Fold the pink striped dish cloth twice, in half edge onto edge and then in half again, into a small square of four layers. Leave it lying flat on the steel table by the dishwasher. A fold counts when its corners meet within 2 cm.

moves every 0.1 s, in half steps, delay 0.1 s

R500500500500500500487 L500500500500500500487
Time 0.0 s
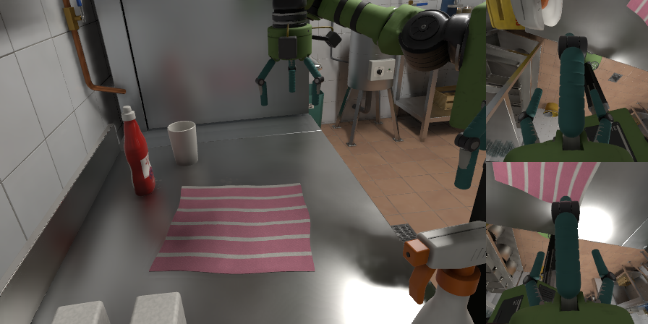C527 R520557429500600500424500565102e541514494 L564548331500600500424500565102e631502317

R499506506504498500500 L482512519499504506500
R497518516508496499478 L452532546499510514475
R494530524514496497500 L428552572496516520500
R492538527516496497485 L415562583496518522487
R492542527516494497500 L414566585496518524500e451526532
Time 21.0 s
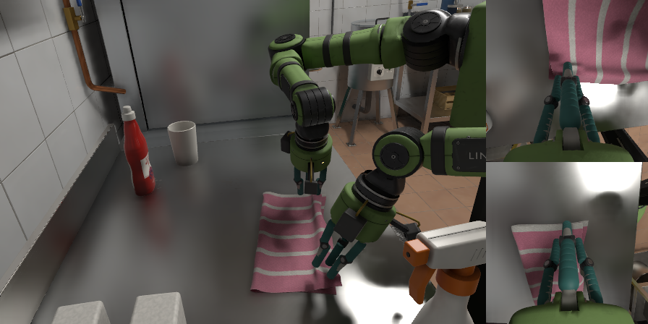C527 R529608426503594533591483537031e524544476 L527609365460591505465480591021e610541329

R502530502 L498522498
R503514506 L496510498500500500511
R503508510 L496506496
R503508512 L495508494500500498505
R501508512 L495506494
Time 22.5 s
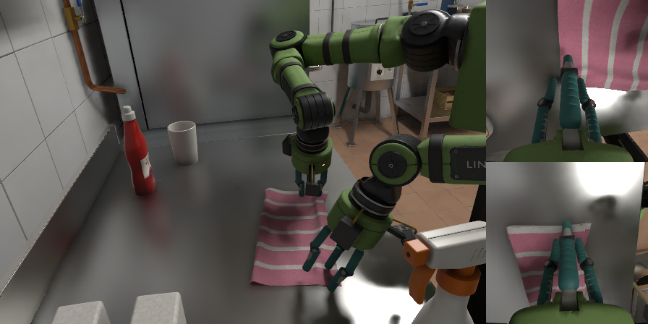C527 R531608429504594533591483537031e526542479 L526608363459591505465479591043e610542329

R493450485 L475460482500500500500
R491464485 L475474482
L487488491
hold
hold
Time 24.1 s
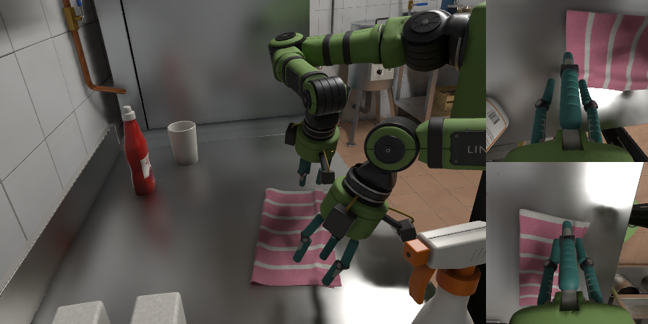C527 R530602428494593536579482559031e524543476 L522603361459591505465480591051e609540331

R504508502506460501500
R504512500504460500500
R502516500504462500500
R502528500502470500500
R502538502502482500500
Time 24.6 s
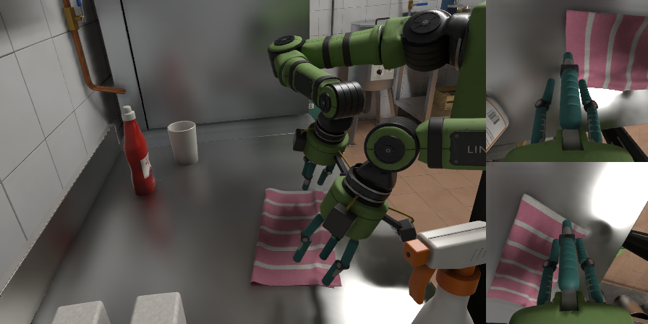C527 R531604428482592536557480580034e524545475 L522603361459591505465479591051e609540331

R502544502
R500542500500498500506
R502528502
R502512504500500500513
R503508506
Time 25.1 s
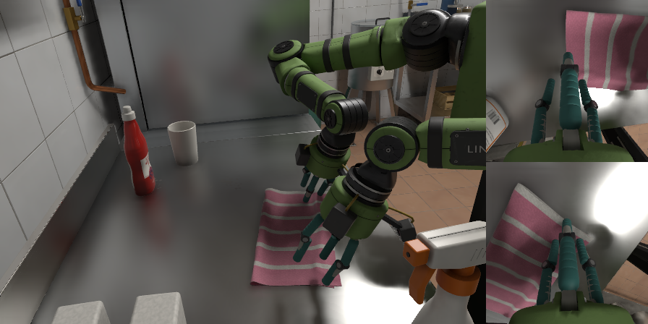C527 R531611428479591535550479584039e524548475 L522603361459591505465479591051e609540331

R503508508500500500506
R503506512
R505506512
hold
R503504506500500500500
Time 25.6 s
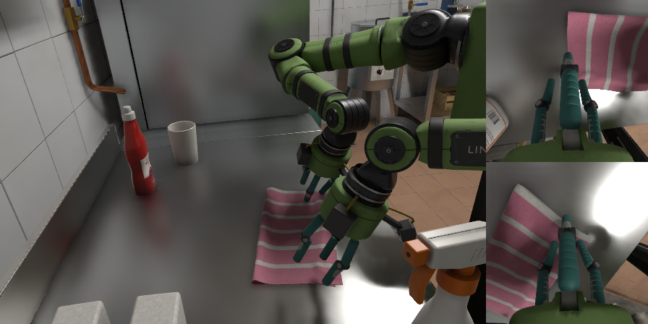C527 R532612429478591534550480584050e525547476 L522603361459591505465479591051e609540331

R500502504498500504500
R500498502495500508500
R498488502497500506500
R496472496500502500490
R484448473495504492500
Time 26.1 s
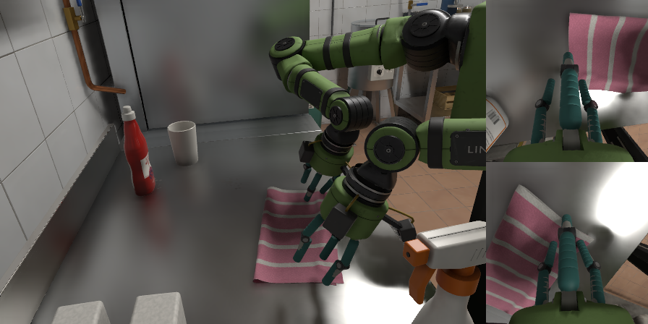C527 R532611430475591533550483585051e525546477 L522603361459591505465479591051e609540331

R471434443489506485489
R453446412484508479500e479492462
R445470393482508474496e475512444
R438490384480510472500e475522436
R438496382478510472497e478526430
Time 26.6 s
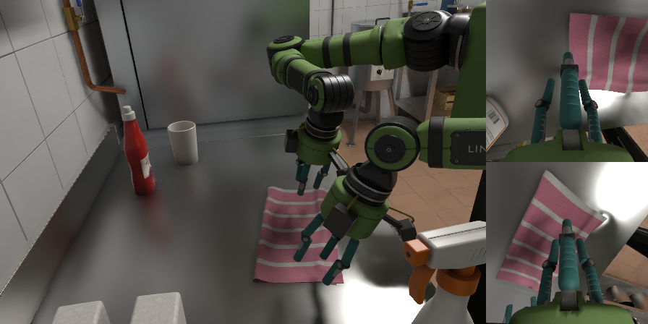C527 R524600414490596525553484584034e521546468 L522603361459591505465480591051e609540331

R438498384476510472500
R438498382476510474500
R438500384478510474500
R439506386478510474500 L500500504
R443516393478510476500 L499500512
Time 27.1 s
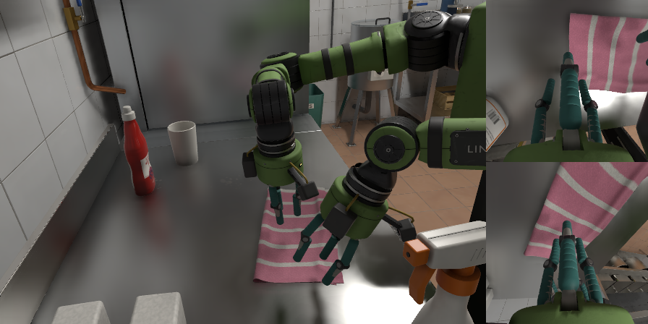C527 R510600388514599508556485582031e518551449 L522603361459591505465480591051e609540331

R448524403482510478500 L500500522e493492509
R465522437487506487500 L500500520500502500500
L501500510
R497506494
R500502500
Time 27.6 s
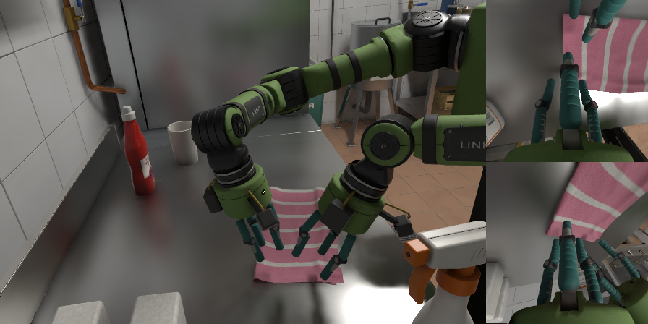C527 R502603373527596497558486580031e518554437 L522603364460591505465479592051e608539332

hold
R498504500 L500502500
R500514498500502500500 L502514502
R500526498 L506526504502500498500
R502536496500502500500 L507536507504502498500
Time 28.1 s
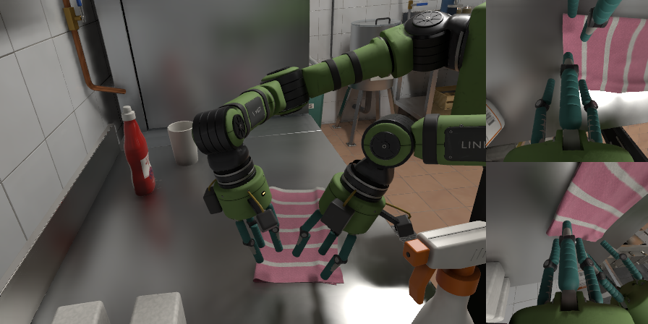C527 R502604372526597497558487580031e518554437 L522603364459591505465479592051e608539332

R500540496 L507538507
R500540496500502500500 L508538505504502500500
R500536496 L508536505504502500500
R500526498 L506526504
L502514504502500500490
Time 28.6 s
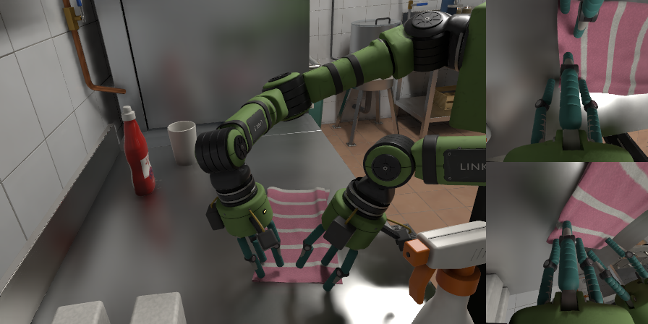C527 R502612372526596496559487579031e519557436 L524611365460591508467477591051e609544331

L503512506
L505512510504500496484
L507512515504500496500
R500514502500500498490 L507512517504500498490
R499514506 L507512517506500499490
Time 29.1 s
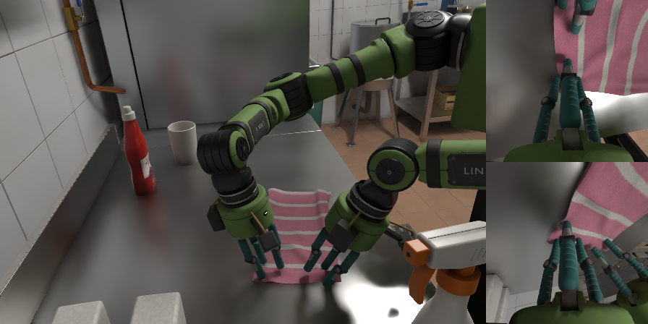C527 R502612371525597496560488579030e519557436 L525612366460591509466476591028e609545331

R497514510502500498490 L507510517506500499490
R495516514502500498490 L506512519506500497490
R494516518502500498492 L506512519502500498494
R492516517502500500495 L507514513500500498494
R492516517502500500495 L507514511
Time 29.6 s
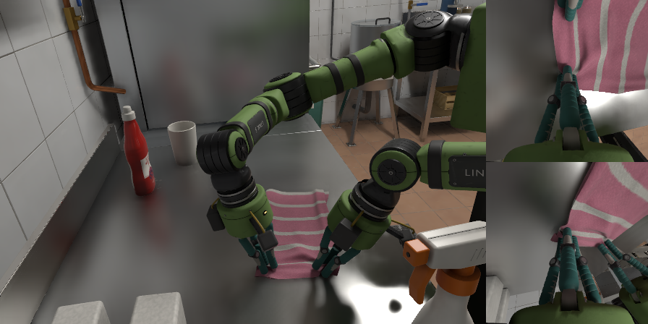C527 R502613373526596496559488579007e519558438 L527613369460591512467473590007e610546331

R489516513
hold
hold
hold
hold
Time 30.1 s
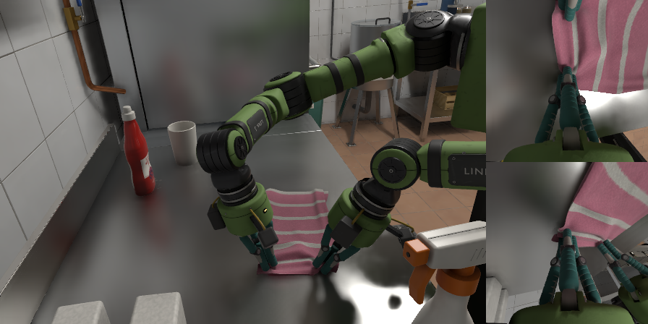C527 R502613374527596495559488580005e519558438 L527613370459590512467473590007e610546331

R489490511 L508488505492500495500e494478503
R489462513 L507462507486500497500e490454505
R488426503 L504426500486500497500
R489400489 L507400489
R490386473 L506386474496500498500
R487386463e492442455 L505386464
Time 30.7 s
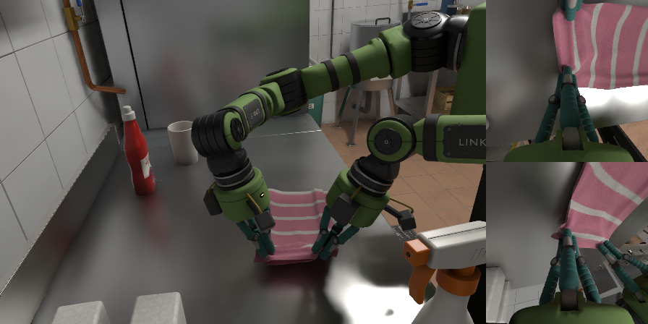C527 R502600374527596496559487580005e517552437 L526600370459591506467479592007e609535330

R485388461e492426453 L501390460
R483390460e496412455 L499390460
R485390461e500408454 L501390460
R485390461e509410447 L504390458
R486392457e517410441 L502394452
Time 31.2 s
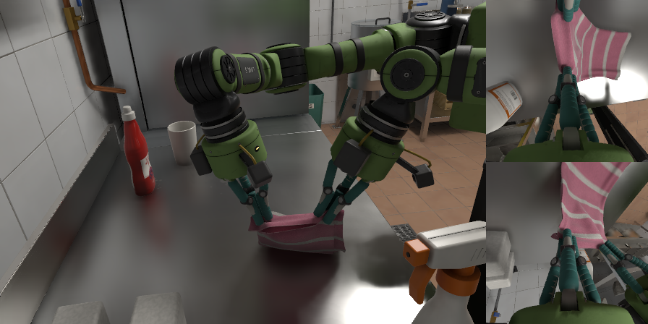C527 R501576364527596497559486580005e517534425 L525575361458591505467479592007e612523327

R486396457e524418432 L500398452
R485404467e529424442 L501406462
R488412479e528434452 L504414476
R489426491 L507428489
R490436497 L506438497
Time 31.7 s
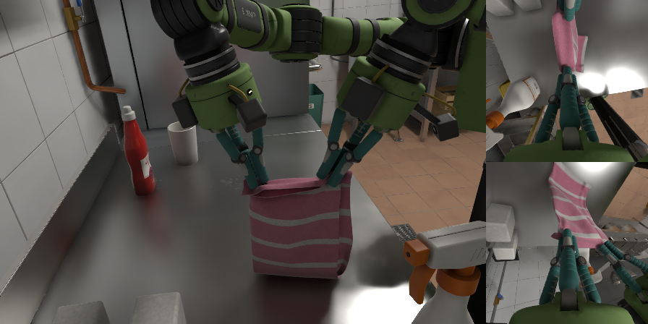C527 R499557356527596497559486580005e521521415 L524556353458591506467479592007e613516328

R490446501 L506446499
R490452501 L506450499
R492456505 L508456501
R491462507e521460492 L508460505
R492476517 L511474515
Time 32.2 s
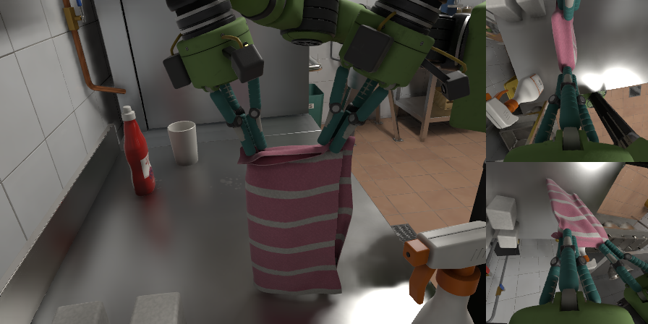C527 R499545356527596496559486580005e526513408 L524544352458591505467479592007e613510331

R493494530 L512492527
R494516542 L513516539
R496536552 L512536547e500504498
R497554562 L513552557e498510498
R500564570 L517564564e494516499
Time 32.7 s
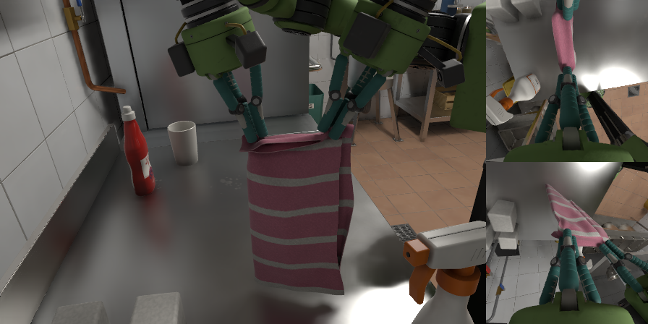C527 R500544361527596497559487580005e523511418 L525544358458591505467479592007e612510332

R504572575 L518572572e490522503
R504578577 L520578574e485524509
R501582578 L520582576e483528513
R502580574 L518580570e483526517
R500554552 L516556550
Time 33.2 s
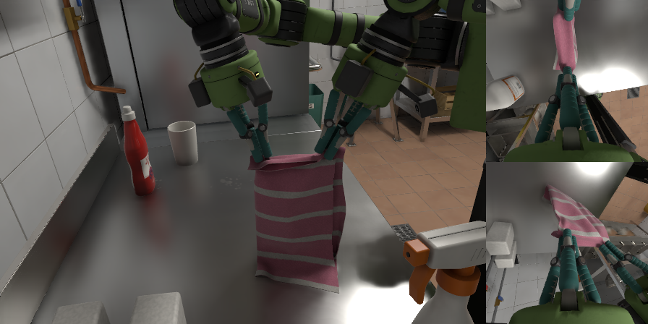C527 R502560377527596497559487580005e517520440 L527559373458591505467479592006e610514334

R496528526
R493506507
hold
hold
hold
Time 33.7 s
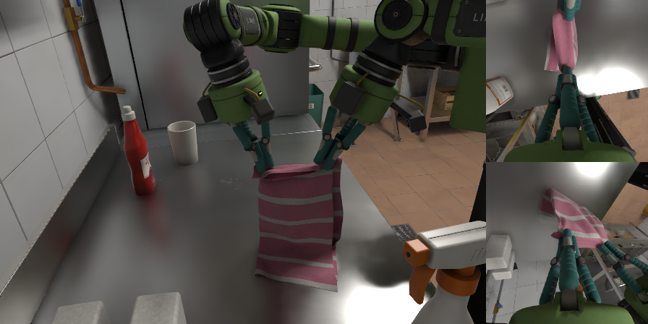C527 R503567383527596497559486580005e516524448 L528566379458591505467479592006e608517335

hold
hold
hold
hold
hold
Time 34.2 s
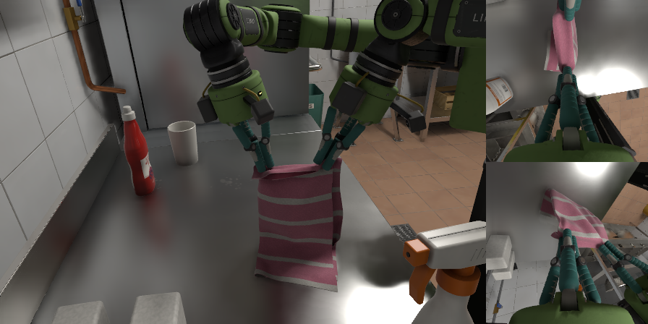C527 R503567383527596497559486580005e516524448 L528566380458591505467479592007e608517335

hold
hold
R494500522 L510502521500500500500
R496502542 L515504539502500504500
R499502558 L517504558501502506500
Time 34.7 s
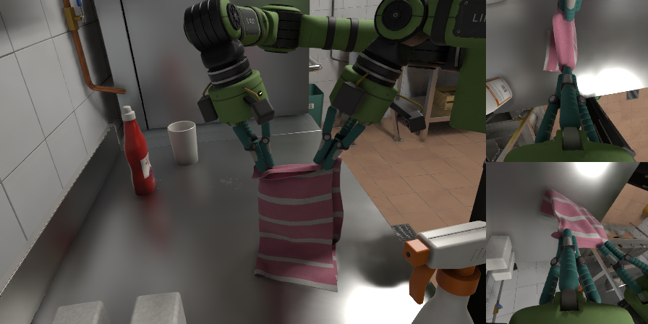C527 R503568384527596497559486580005e516524448 L528566381457590506467479592006e608517335

R501502562 L517502562501502508500
R501502562 L517502562501500508500
R499502556 L515504556501500508500
R497500540 L515504539
hold
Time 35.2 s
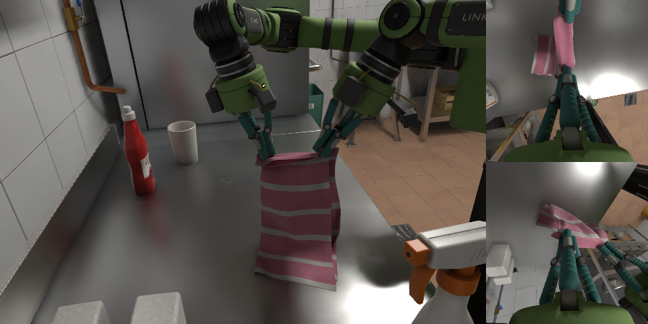C527 R505568397527596496559487580005e518526460 L530567393450586507469475592006e607516338

hold
R492500501
hold
hold
hold
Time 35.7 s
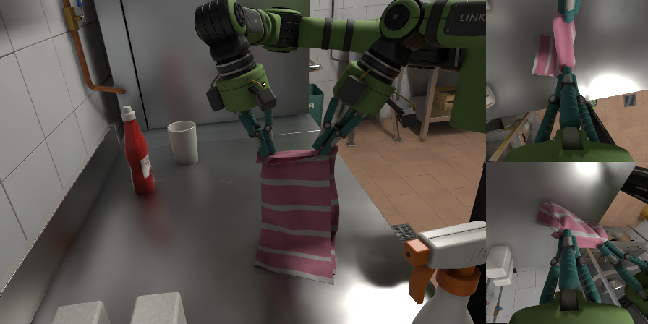C527 R505568398527596497559486580005e519527462 L530567395450586507469474592006e606516339

hold
hold
R492498499 L506496499
R491490491 L503480488499500494500
R490482479 L500460480499500490500
R488476471 L498446472497500488500
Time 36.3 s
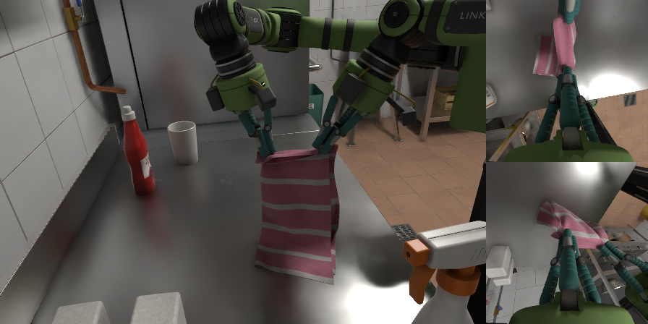C527 R505567397527596496559486580005e518526461 L530565393451587507469475592006e607515339

R489476469e495480467 L499440468497500486500e505470508
R489476469 L497440468497500486500e503470514
R488478471 L498442472499500486500e503472514
R490484481 L501458484
L505476492
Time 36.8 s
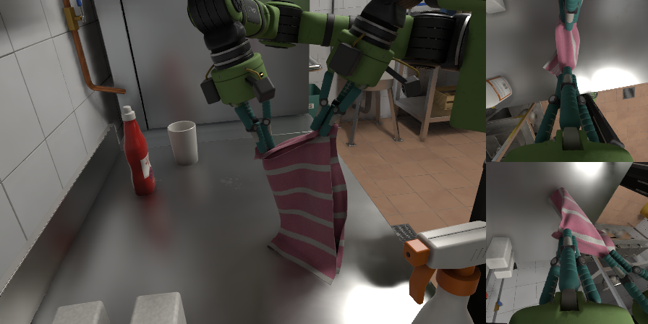C527 R504562390527596496559486580005e517523455 L528554387458591506467479592006e607511341

hold
hold
hold
R492504501
hold
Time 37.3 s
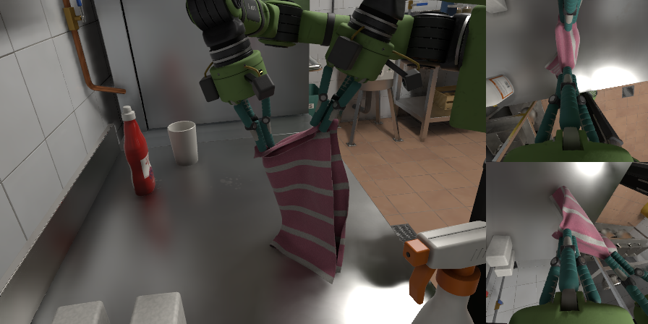C527 R504561390527596496559486580005e517522453 L528553386459591506467479592006e607510342

hold
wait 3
R493484489494502505500 L507490487490500501500
R492464475483502507500 L506486472480500504500
R491446463477502506500 L507480462473500506500
R493442459477502506500 L505478460473500508500
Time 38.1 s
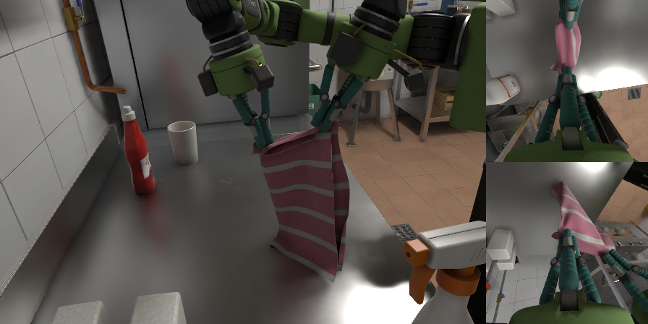C527 R503556386526596489559494580005e517521453 L528551383456590498467486593006e608508342

R493442459480502504500 L503472460475500506500
R491446459482502504500 L500464458477500506500
R490450457482502504500 L498460456477498506500
R490456453480500504500 L496462451475498506500
R490466449478500504500 L496470448475498508500
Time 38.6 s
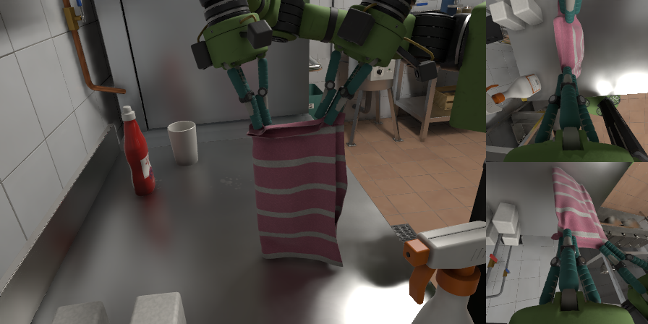C527 R502546378523594476560505580005e518518450 L527545374452586484467499594006e610503342

R489476445478500504500 L495476443473498508500
R489484443478502504500 L495484441473498508500
R489488443478502504500 L495488443473496508500e512480499
R490492453480502504500 L496492453477498506500
R491494465484502503500 L499494466482498504500
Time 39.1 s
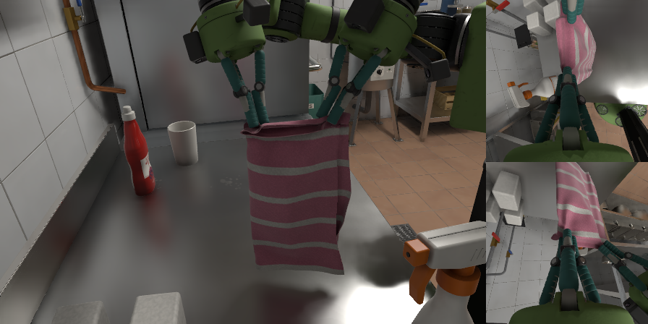C527 R501541365521590461559520578005e517518445 L525541362447578467465515592006e613500341

R494496481490502503500 L500496480488498503500
hold
L502498496
hold
hold
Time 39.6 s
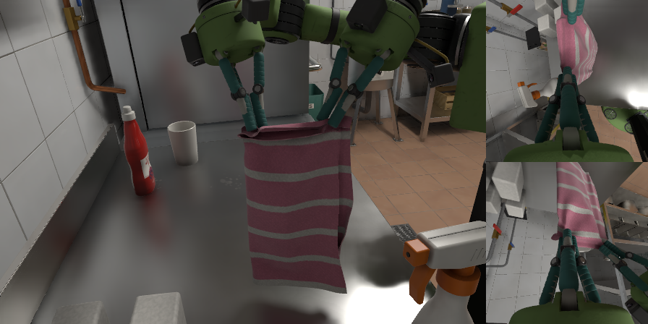C527 R500541362520588456559525577005e517518445 L525540359445574462464521591006e614498341

hold
hold
hold
hold
hold
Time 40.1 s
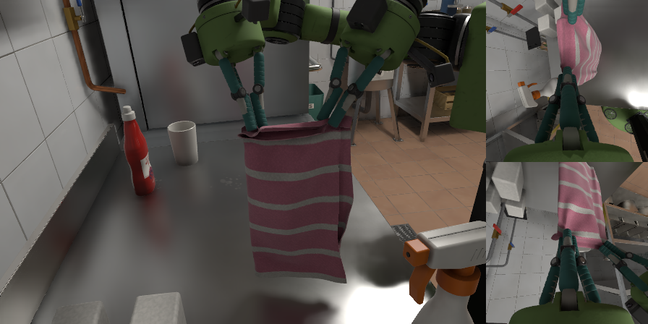C527 R500541362520588456559525577005e517518445 L525540359445574462464521591006e614498341

hold
hold
hold
hold
hold
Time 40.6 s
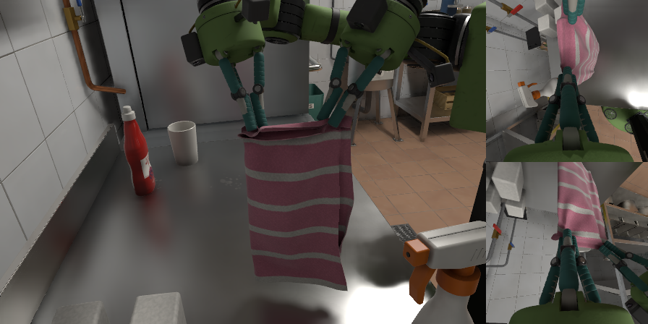C527 R500541362520588456559525577005e517518445 L525540359445574462464521591006e614498341

hold
hold
hold
hold
hold
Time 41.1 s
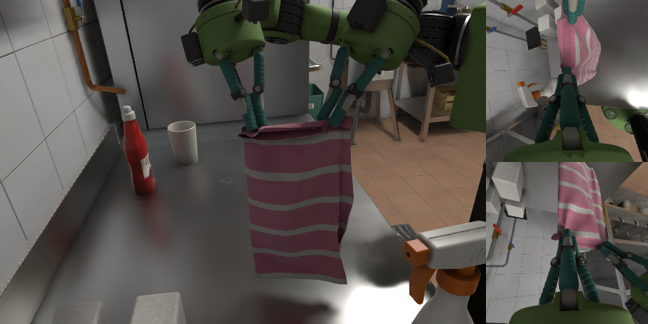C527 R500541362520588456559525577005e517518445 L525540359445574462464521591006e614498341

hold
hold
hold
hold
hold
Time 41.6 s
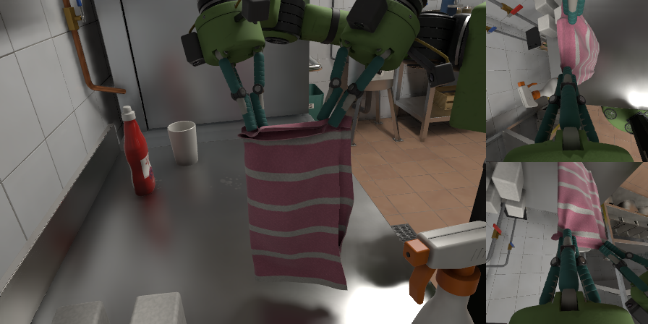C527 R500541362520588456559525577005e517518445 L525540359445574462464521591006e614498341

Le497512494
Le491524489
R497502506 L504504504e489532489
R500514522e502504528 L506514521e486524501
R503528540e502512548 L509528539
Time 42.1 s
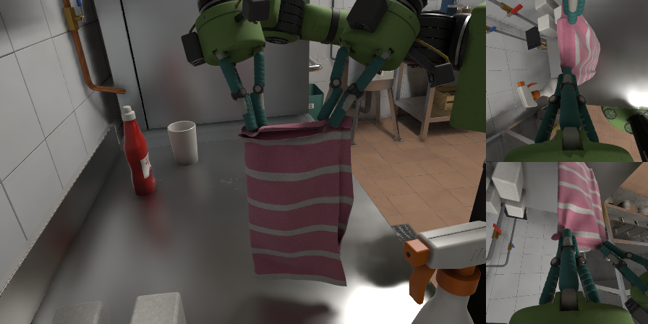C527 R500542363520588456559525577005e517519446 L525541360445574462464520591006e612503339

R503536554 L510536553
R503542562 L511544561
R505548565 L511550563
R505556563 L513556561
R505564563504500498500 L513562559504500496500
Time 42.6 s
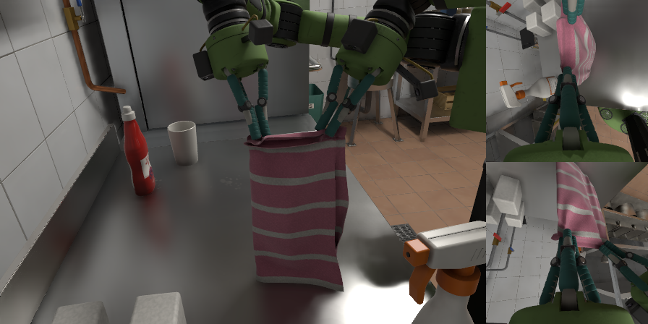C527 R502550374520587456559525577005e518523457 L527549371445574462464521591006e609505343

R505566559510500499500 L511566557512500495500
R504560550520500498500 L510562549523502492500
R503552540528500498500 L509554537531502489500
R502544528532500497500 L508544527535502487500
R500534518530502497500 L507534517535502487500e502530474
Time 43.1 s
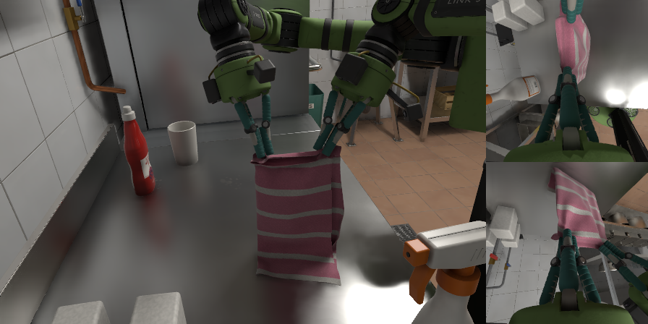C527 R503564385522592469559512580005e519528465 L528563382449583475466507594006e605514344

R499520512520502498500 L505520510525502492500
hold
L504502504
R498498504502500502500
R496498502
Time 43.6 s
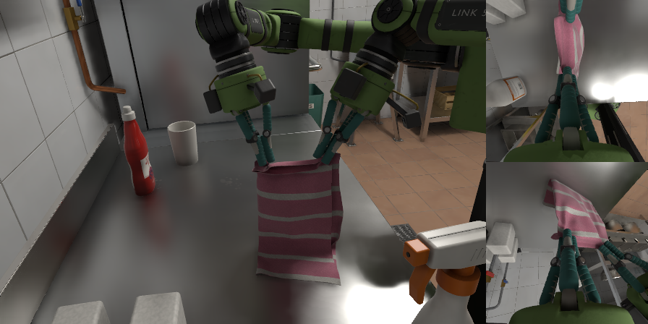C527 R504567387524594477560504580005e519528462 L528566383451586485467498594006e605517342

hold
R496500500
hold
hold
hold
hold
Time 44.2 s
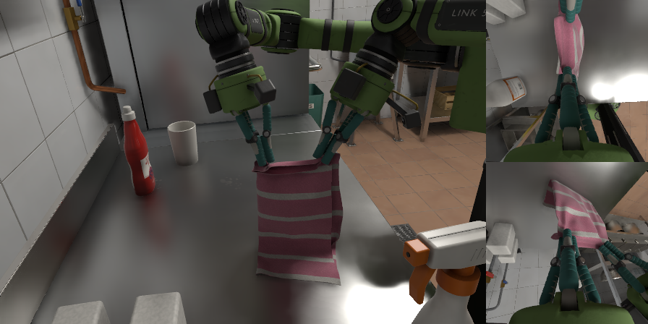C527 R504567387524595478559504580005e518527462 L528566383451586485467498594006e605517342

hold
hold
R497502506502502500500 L504504504502500498500
R504522526512504499500 L510520525514502495500
R510548549522504498500 L516542546527504494500
R513576555528504496500 L520566552535506493500
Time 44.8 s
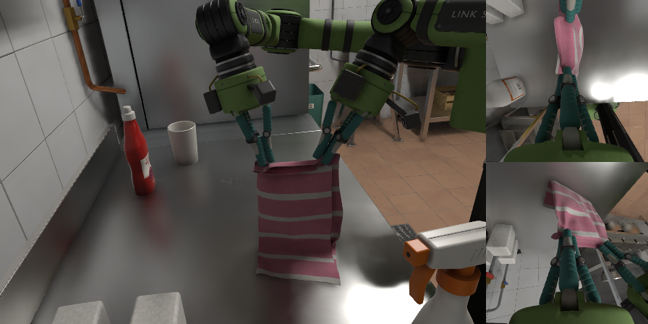C527 R504568388524595480560502580005e519528462 L529567384452587487467496594006e605518342

R510592543528504496500e500512502 L515580535535506491490
R500594500520504498500 L506586495523504488500
R492586457 L496584451511502487500
R484576430 L492580425
R484570424 L491576419501500494500
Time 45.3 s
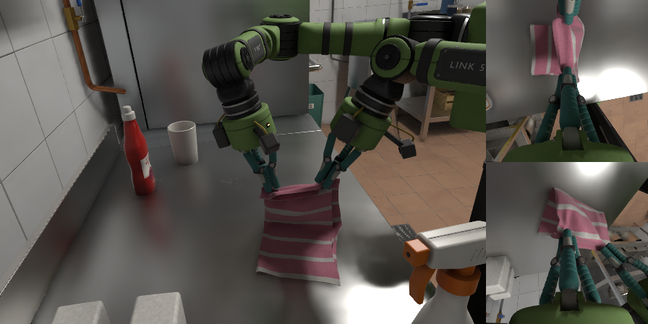C527 R506586392527596495562487578005e518531459 L530583388457590506470479593005e605531336

R486568433 L492574429e516538473
R488564447 L495570443e512530481
R491546467 L497550466e509524489
Le504512494
L503504494500500498500
